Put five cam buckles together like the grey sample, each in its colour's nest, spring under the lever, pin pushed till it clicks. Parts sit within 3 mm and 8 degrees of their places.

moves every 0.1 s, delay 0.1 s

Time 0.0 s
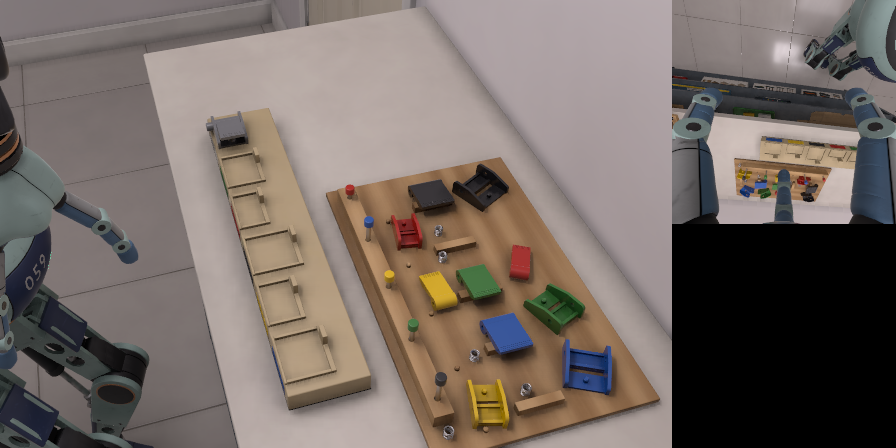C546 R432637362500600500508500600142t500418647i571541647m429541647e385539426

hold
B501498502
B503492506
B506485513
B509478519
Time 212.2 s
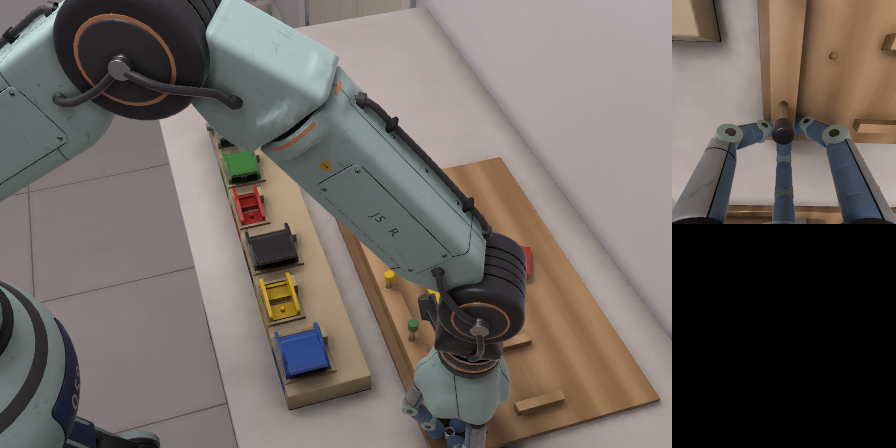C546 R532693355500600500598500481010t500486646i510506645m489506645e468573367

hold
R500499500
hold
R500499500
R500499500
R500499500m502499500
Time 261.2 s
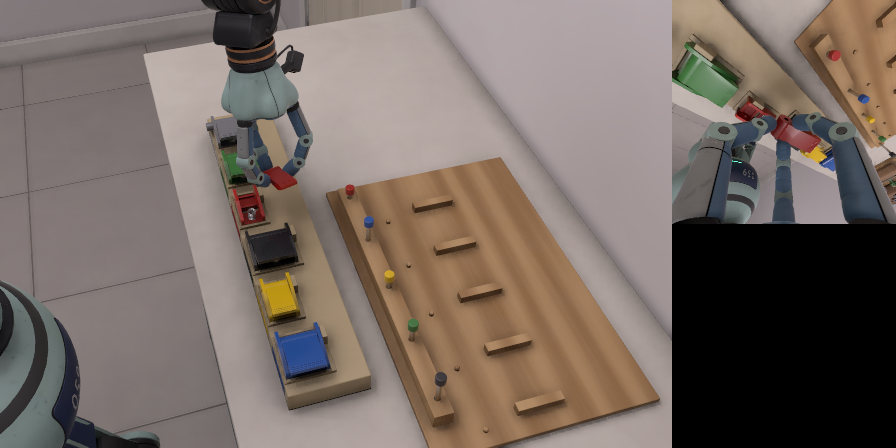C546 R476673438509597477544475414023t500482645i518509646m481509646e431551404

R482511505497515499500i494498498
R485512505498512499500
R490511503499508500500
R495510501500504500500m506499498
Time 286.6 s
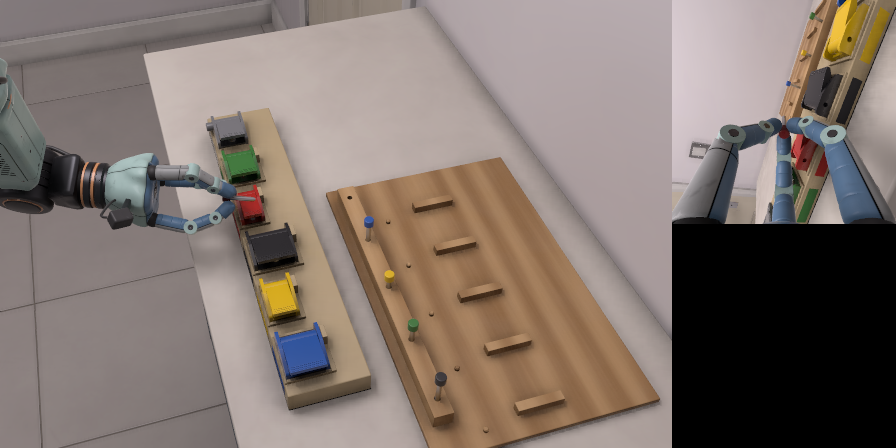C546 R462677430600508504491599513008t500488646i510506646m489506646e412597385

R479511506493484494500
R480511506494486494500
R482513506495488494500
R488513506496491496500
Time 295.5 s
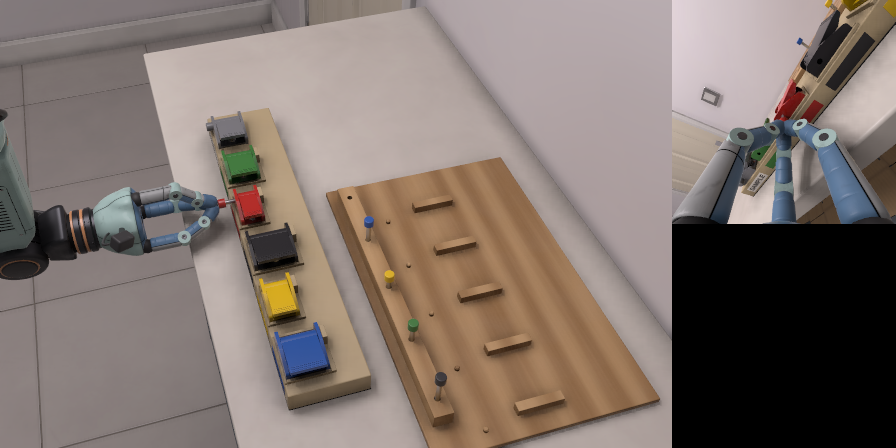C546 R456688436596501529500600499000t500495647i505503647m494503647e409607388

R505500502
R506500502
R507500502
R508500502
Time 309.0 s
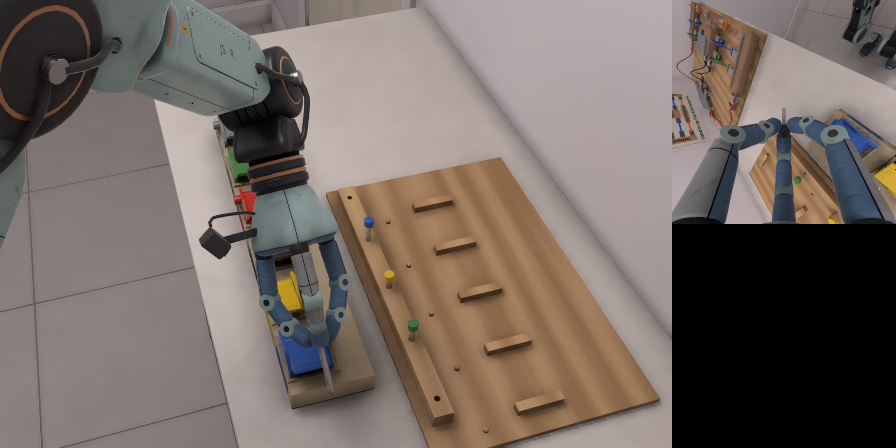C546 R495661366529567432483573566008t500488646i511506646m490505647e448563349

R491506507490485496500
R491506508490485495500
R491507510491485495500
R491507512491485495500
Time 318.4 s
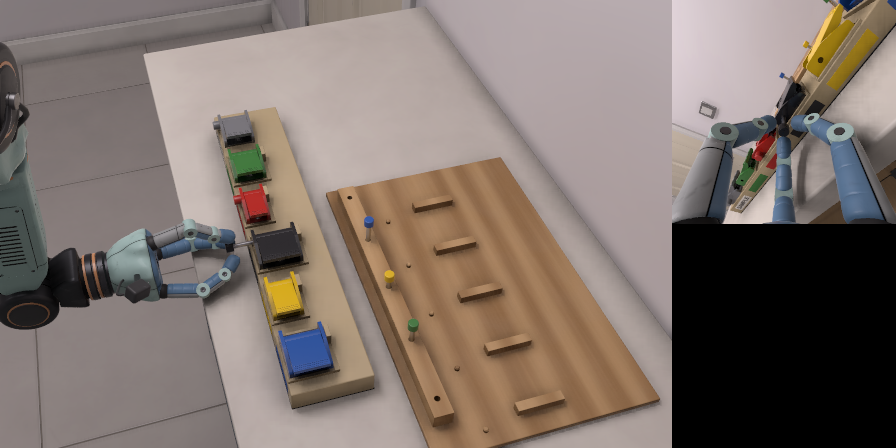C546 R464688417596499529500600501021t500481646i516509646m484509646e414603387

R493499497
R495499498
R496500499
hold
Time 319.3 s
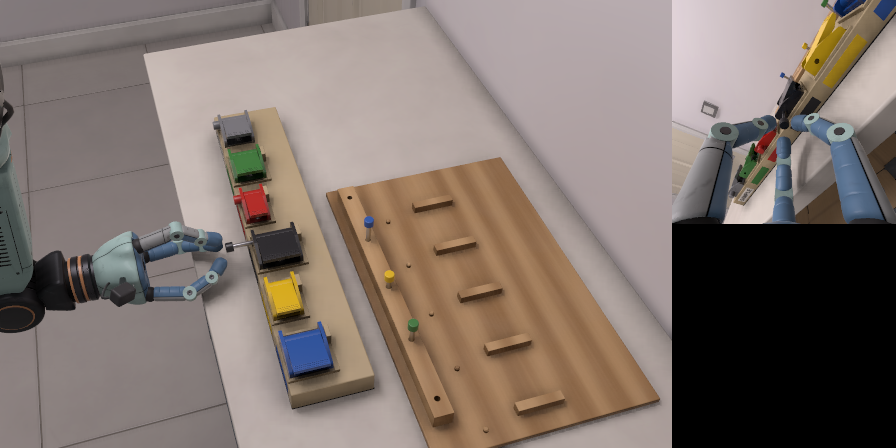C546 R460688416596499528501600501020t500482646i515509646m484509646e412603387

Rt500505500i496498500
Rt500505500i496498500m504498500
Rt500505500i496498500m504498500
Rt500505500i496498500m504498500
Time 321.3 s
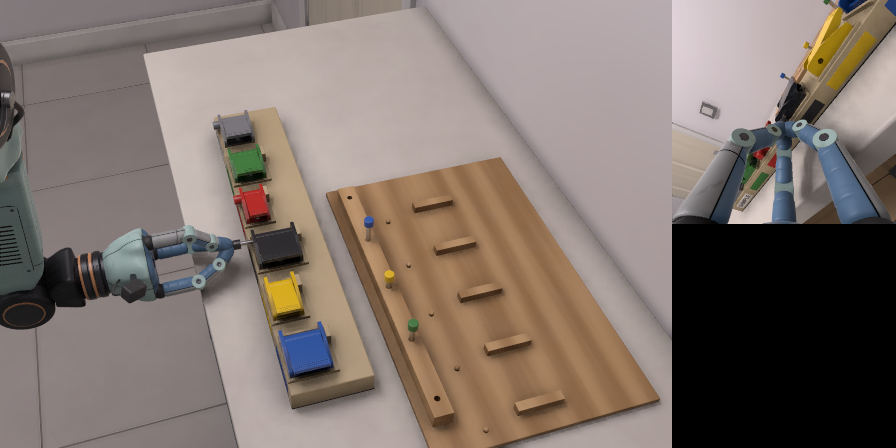C546 R464688417596499528501600501000t500497646i502504645m495502646e415603387

Ri475483477
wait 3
R503501500
R504501501
R505501501
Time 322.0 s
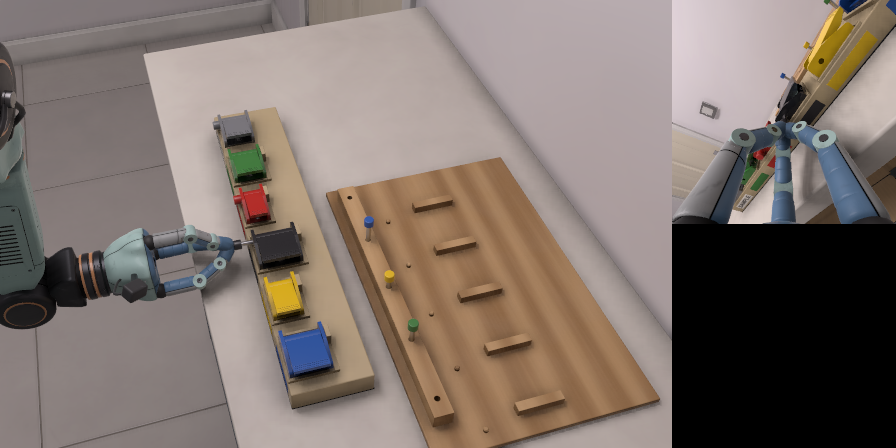C546 R464688417596499529501600501000t500497646i502504645m495501646e415603387

R506501501
R507500502
R507500502
R507501502
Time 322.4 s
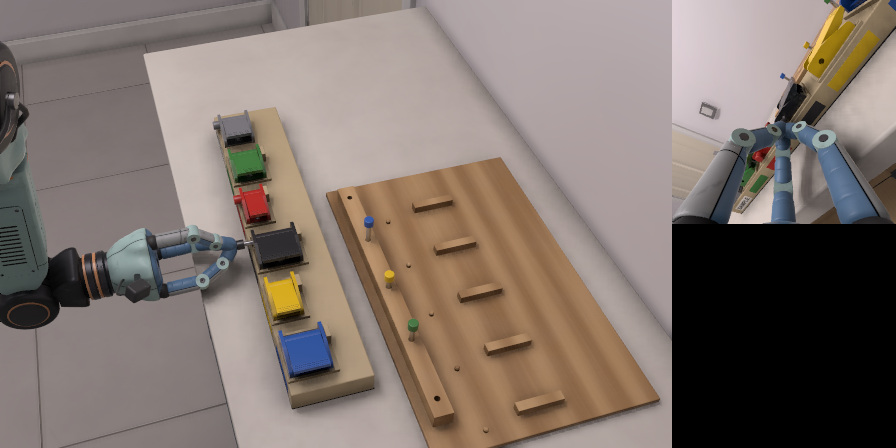C546 R465688417596499528501600501000t500497646i502504645m495501646e416603387

R507501502
R506501502
R507501502
hold
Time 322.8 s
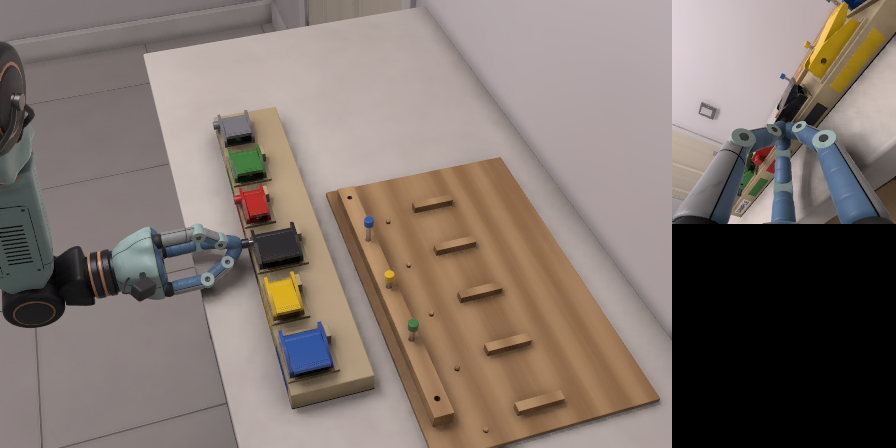C546 R466688418596499528501600501000t500497646i502504645m495501646e417603387

R506501501
R505501501
hold
hold
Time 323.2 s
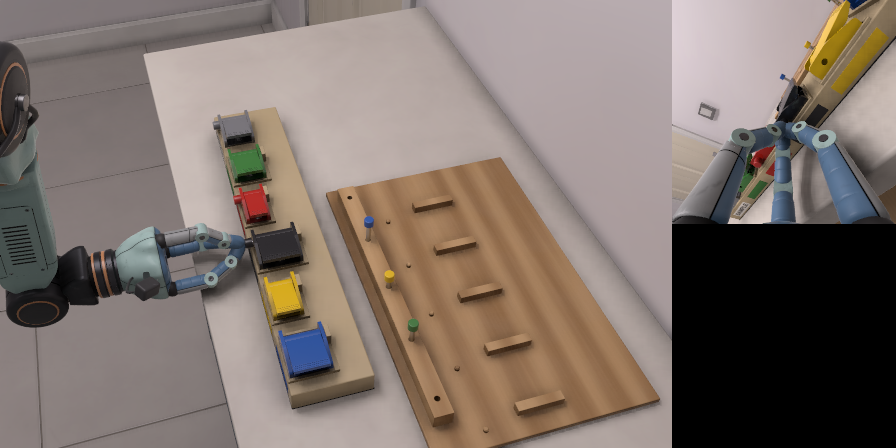C546 R467688418596499528501600501000t500497646i502504645m495501646e418603387

R504501501
hold
R504501501
R505501501
hold
hold
R505501502
R506501502
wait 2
R507501502
hold
R507502503
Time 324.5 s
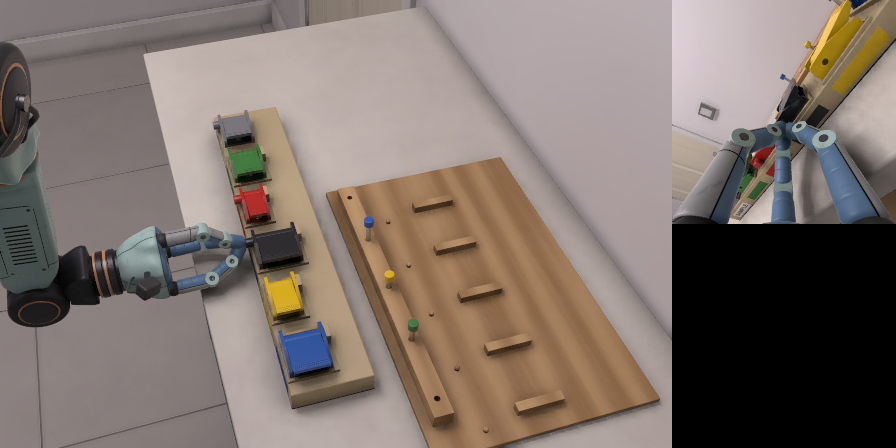C546 R467688418596499528501600501000t500497646i502504645m495501646e418603387

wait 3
R506501502
R505501501
R503501501
R501501500
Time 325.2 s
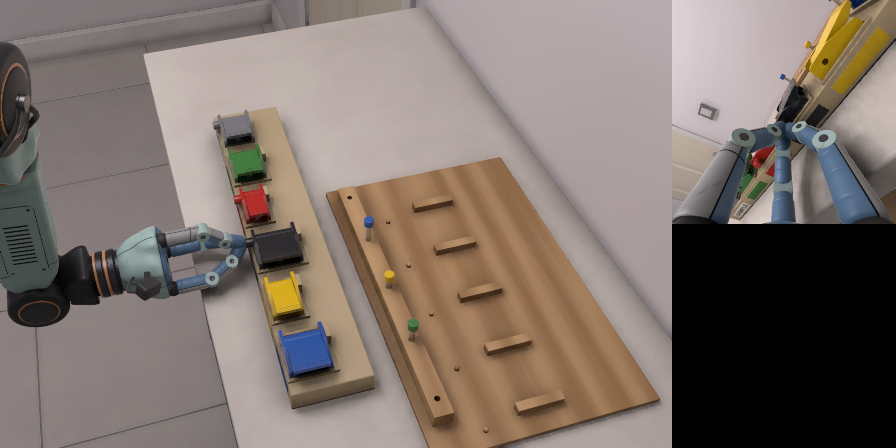C546 R467688418596499528501600501000t500497646i502504645m495501646e418603387

R500501500
R500500500
R499500500
hold
hold
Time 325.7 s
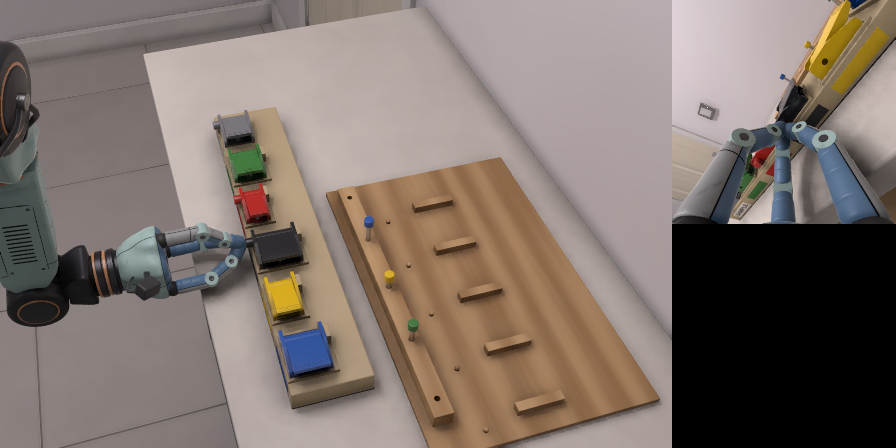C546 R467688418596499528501600501000t500497646i501504645m495501646e418603387

hold
Rt500519487i479485480m524488480
Rt500506494i491492491m512495491
Rt500492500i507501500m496504499
Rt500487501i513505502m491507501
hold
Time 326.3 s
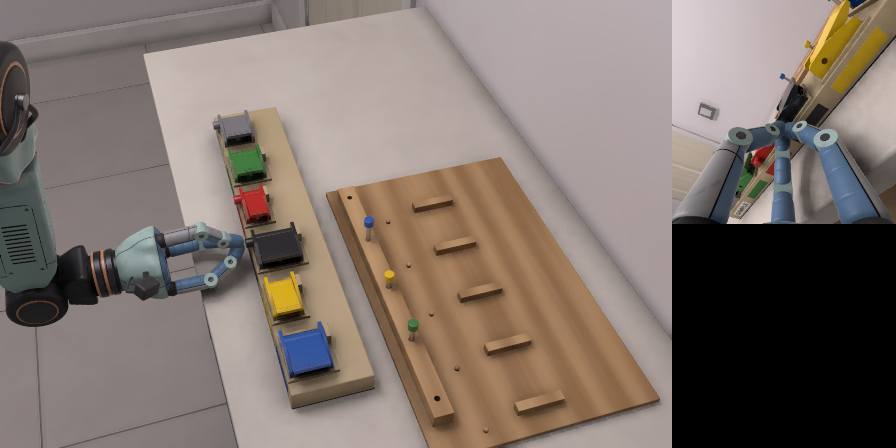C546 R467688418596499528501600501000t500492645i505504644m493502645e418603387

hold
hold
hold
R501499500
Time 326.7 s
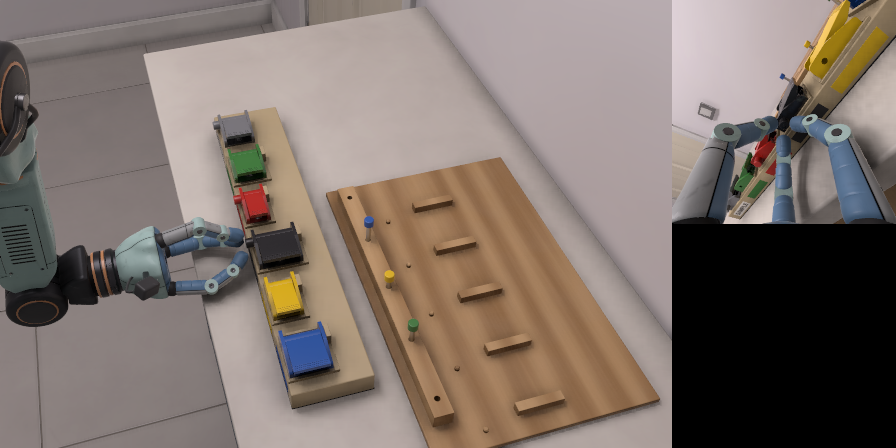C546 R467688418596499528501600501017t500483647i515509647m486508647e418603387

hold
hold
R501499500
R503499500
R504500501
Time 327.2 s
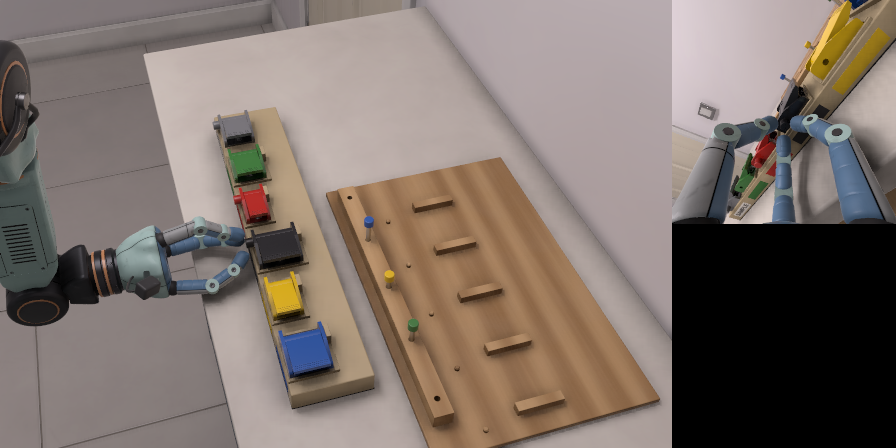C546 R468687418596499528501600501018t500483647i515509647m485508647e418603387

R504500501
R504500501
hold
R504500501
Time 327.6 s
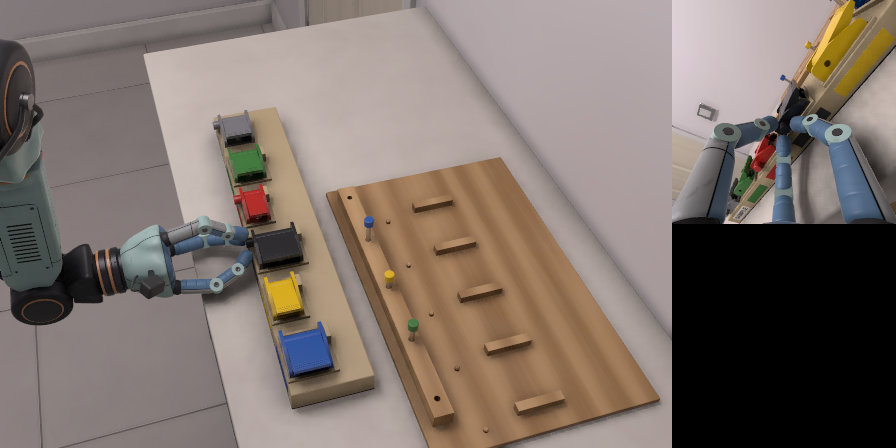C546 R469687418596499528500600501017t500483647i514509646m486508646e419603386

hold
Rm500501500
hold
Ri501500501
Rm499501501
R503499501i502500501
R503498501
R504498502m499501501
Ri502499501
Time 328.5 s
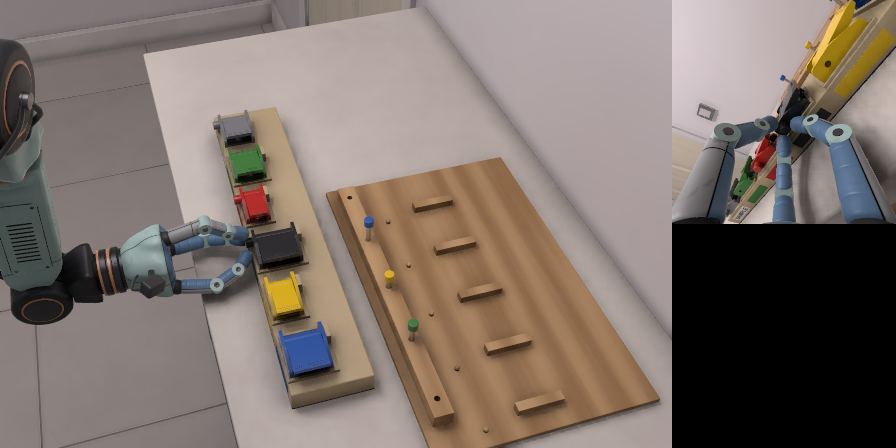C546 R469687418596500528500600501018t500483647i514509646m486509646e419602386

R505499502
Rm498500501
R505500502i502498501
hold
Rm497500501
hold
Ri502499502m496500502
R504499502
R502499501
R499498500
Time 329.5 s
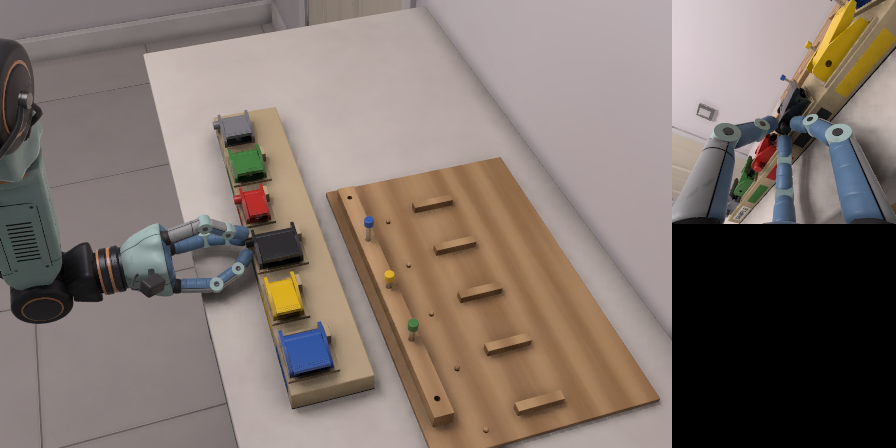C546 R469687418596500528500600501018t500483647i514509647m486509647e419602386

R494498498i503498501m498500501
R489497496i500500499m501500499
R486495496i498501499m502500499
R486491496m502500499
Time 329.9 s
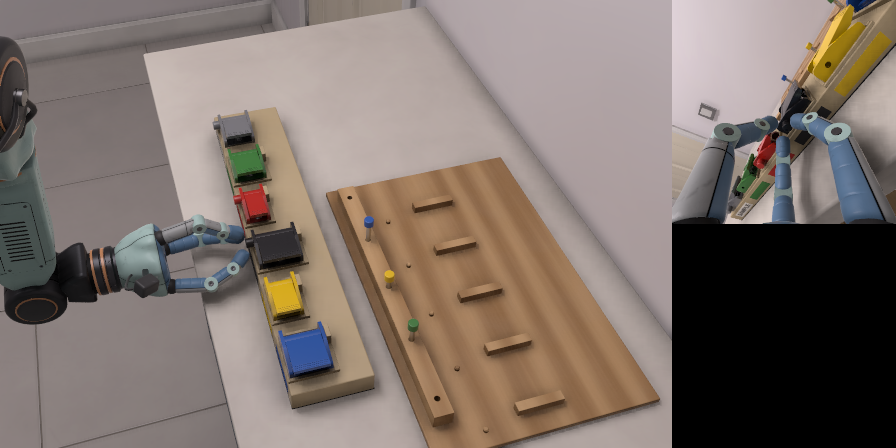C546 R465686417596499529500600501019t500483647i516508647m484508647e416601386

R489488497
R495486495500503501500
R501485492500506502500
R510486486501511504500
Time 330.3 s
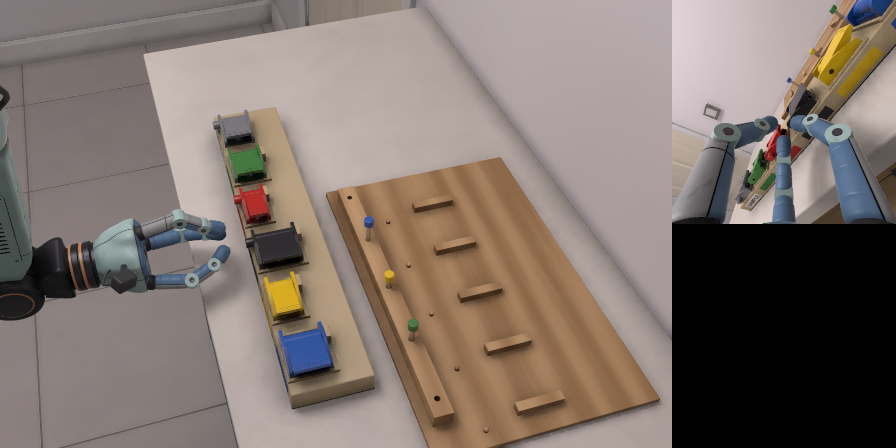C546 R462681415597500526499600501018t500483647i515509647m485509647e413595384

R521485479502517505500
R529485475503521507500
R532487474504523508500
R531487472505524509500
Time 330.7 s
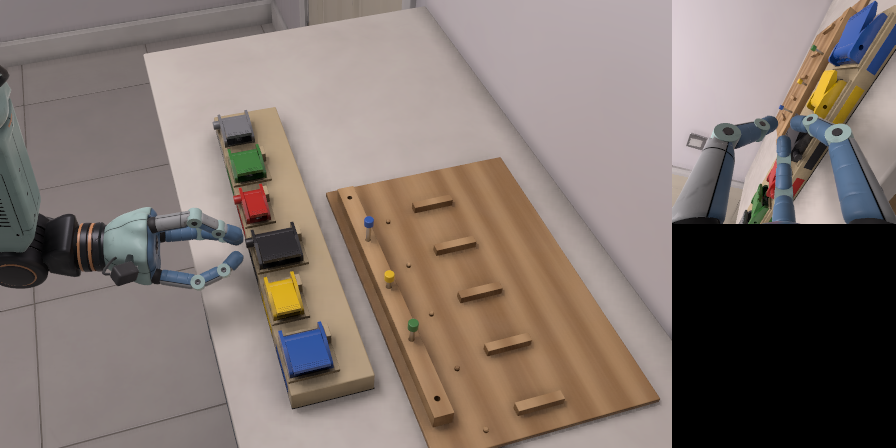C546 R472675405600509501491599505018t500483647i515509647m485509647e421586379

R527488471505524509500
R524488472506524509500
R521489474507524510500
R518490475508523510500
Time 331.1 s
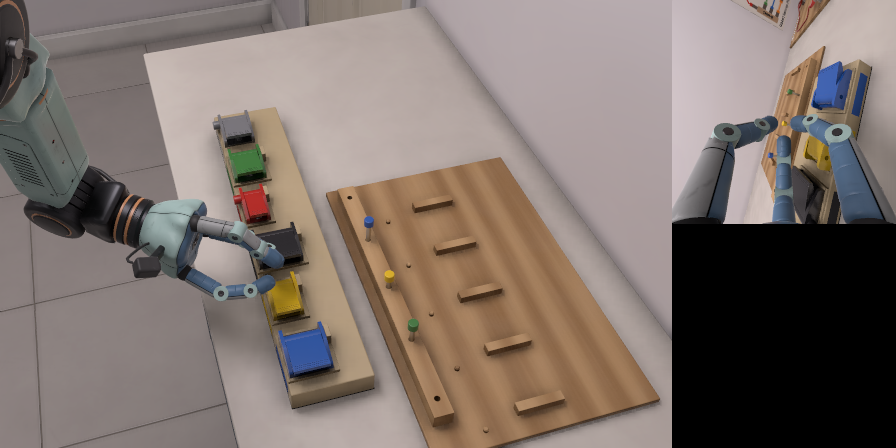C546 R483670392592524468482597519018t500483647i515509647m485509647e430577371

R517491477509522509500
R515492480510522509500
R513493482511522509500
R512495484511521509500
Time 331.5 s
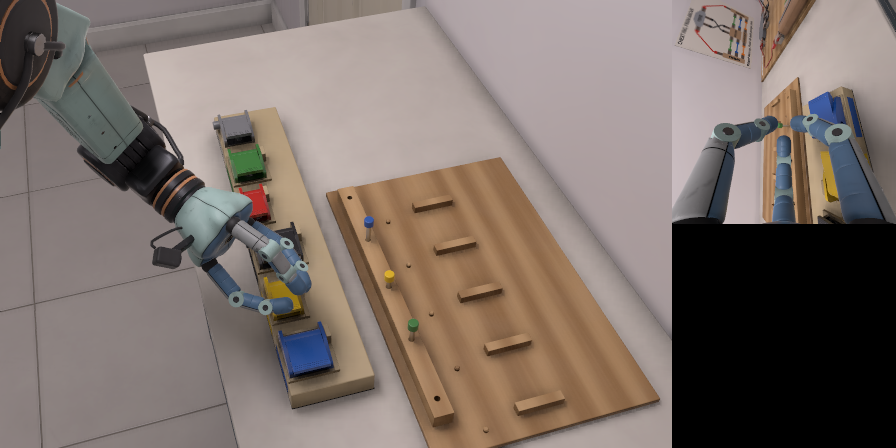C546 R489667382572542445478589539018t500483647i515509647m485509647e439571363

R511496487512521508500
R510497490513520507500
R510498492514520507500
R511499494515520507500
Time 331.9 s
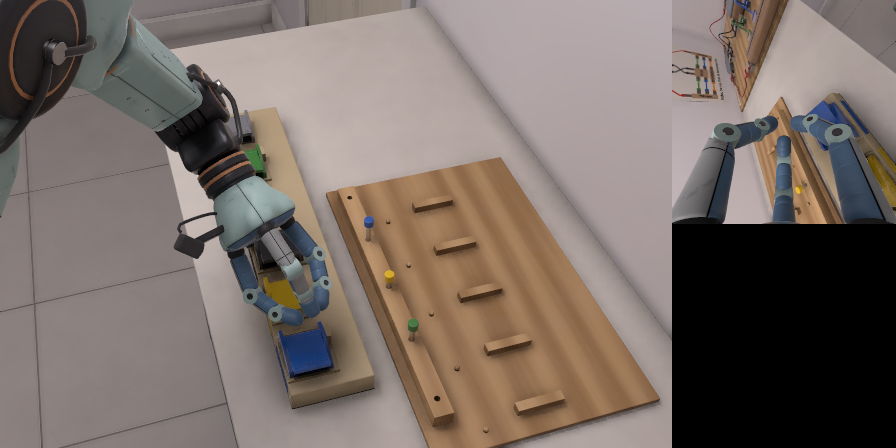C546 R493666376547561436484577561018t500483647i515509647m485509647e446567356

R512499496515520506500
R512499499515519505500
R514499502517519505500
R516501504518518504500
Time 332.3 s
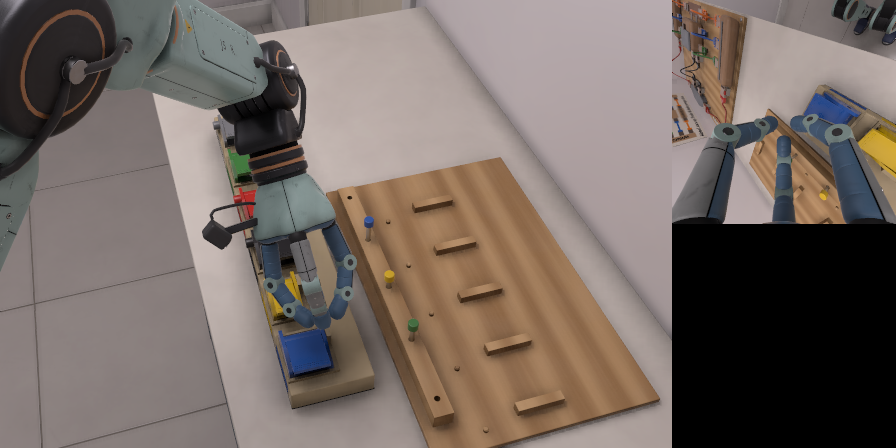C546 R498666375522578442499560580018t500483647i515509647m485509647e452565349

R518502505518518503500
R520503506518518502500
R522505506518518501500
R524507506518518500500
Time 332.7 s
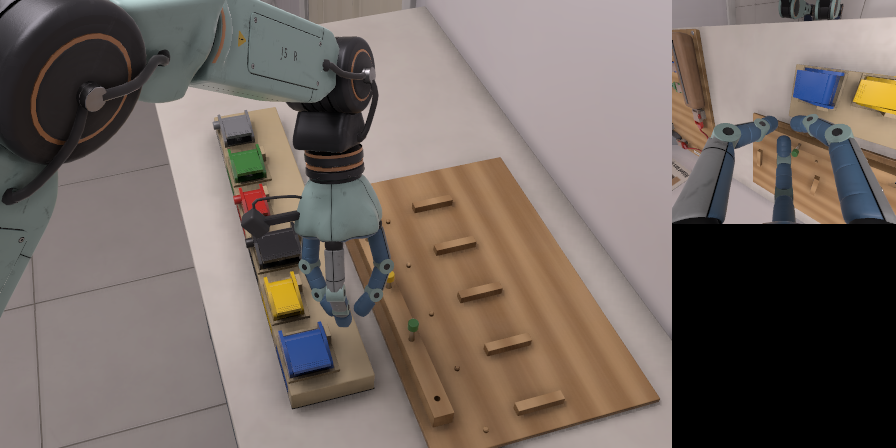C546 R505667378504592462521537591018t500483647i515509647m485509647e458564343

R527508507519518499500
R529509507519516498500
R528509506517515498500
R524508505514512498500
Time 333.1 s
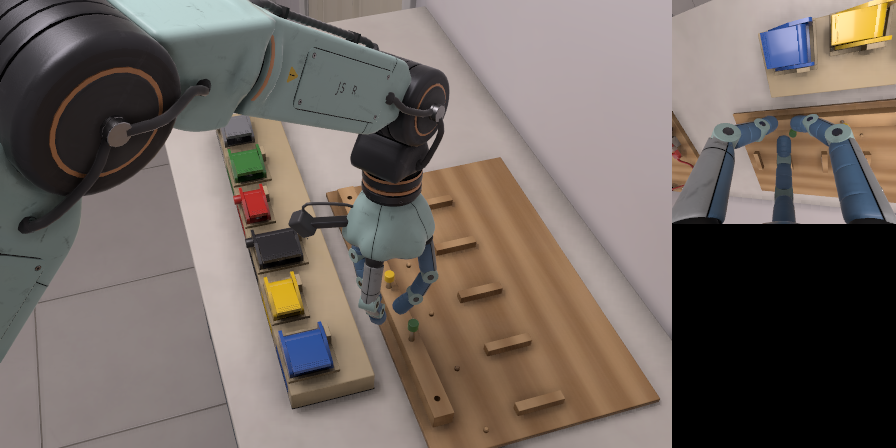C546 R517671382499599488545512589018t500483647i515509647m485509647e464565337

R516506504509508498500
R508503503505504498500
hold
hold
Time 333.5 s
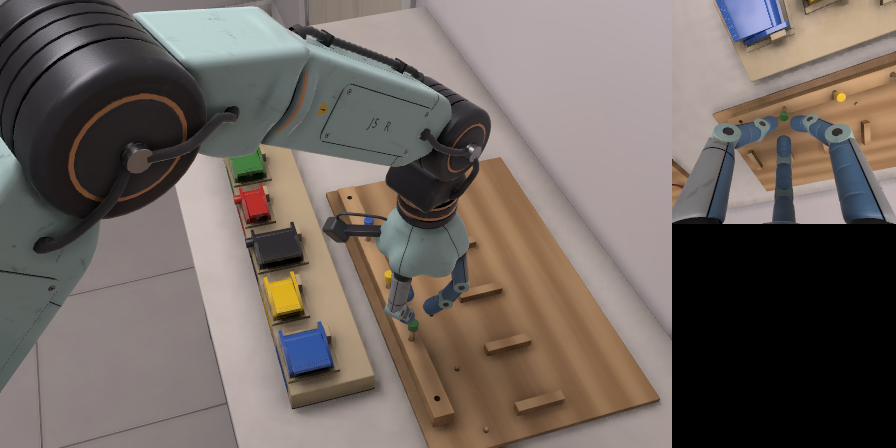C546 R523673384500600500554500584018t500483647i515509647m485509647e466566336

R500500500500500500500
hold
R500501500t500497500i503501500m498501500
R500503499
R500505499
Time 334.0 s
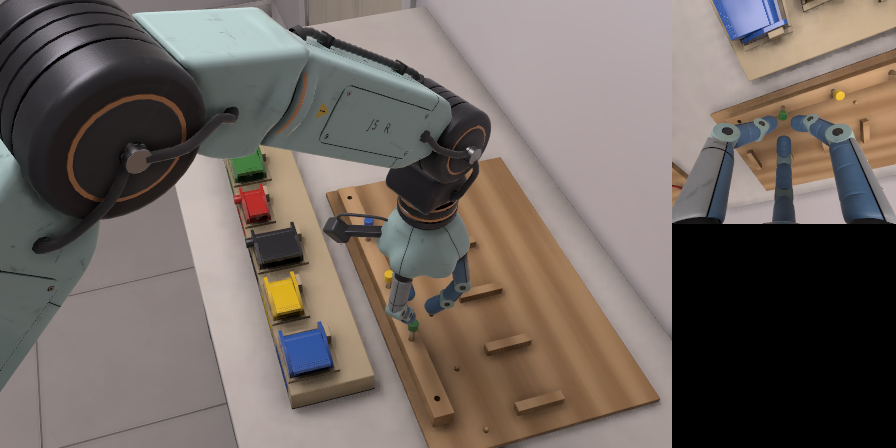C546 R523674384500600500554500584022t500481647i516509647m484509647e466566336

R500508499t500499500m499501500
R500510499500500501500
R499512499
R499512500
